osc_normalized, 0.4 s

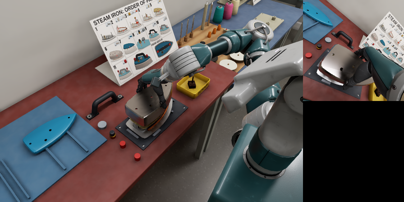R 429 -165 125, 0 5 -100, 99 -14 -1, 96, tips 15 -13 123, 21 107 124, 4 103 126, -12 100 122, -28 98 105. Base. Camera 113 308 707, 38 -57 -72, -83 -56 0

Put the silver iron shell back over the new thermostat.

[0.007, -0.002, -0.117, 0.004, -0.003, 0.000, -0.85, 0.000, 0.000, 0.000, 0.000, 0.000, 0.000, 0.000, 0.000, 0.000, 0.000, 0.000, 0.000, 0.000, 0.000, 0.000, 0.000, 0.000, 0.000]
